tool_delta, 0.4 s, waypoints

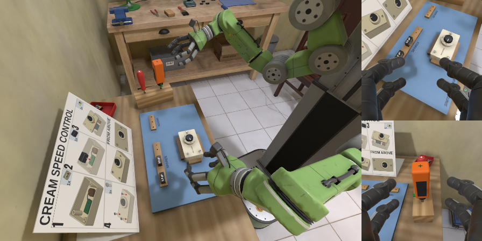R -31 417 736, -85 42 -33, -36 0 93, 74, tips 18 -45 146, 18 45 147, -18 45 147, -18 -45 147. L 51 467 220, -44 71 55, 78 0 63, 50, tips 18 33 146, 18 -33 146, -18 -33 146, -18 33 146. Base. Camera 655, -1 77 64, 100 2 0

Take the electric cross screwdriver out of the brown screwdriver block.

R499499510500500500501t500500500i500500500m500500500r500499500 L500500500500500500501t500500500i500500500m500500500r500500500 B500500500
